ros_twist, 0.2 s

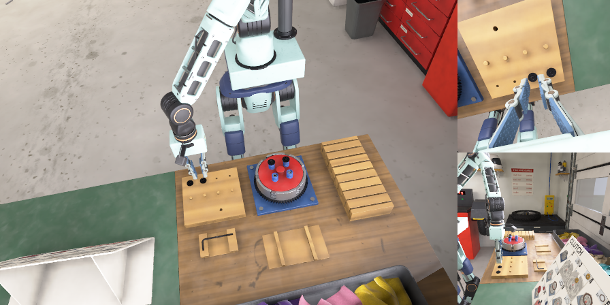R 406 -260 77, 0 0 -100, 1 -100 0, 20. Base. Camera 1024 -134 903, -63 -2 -77, 13 98 -13

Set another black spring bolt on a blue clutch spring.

twist: {linear: {x: -0.004, y: 0.010, z: -0.076}, angular: {x: 0.00, y: 0.00, z: 0.00}}
gripper: {position: 0.020}
cmd_vel: {linear: {x: 0.000, y: 0.000}, angular: {z: 0.00}}
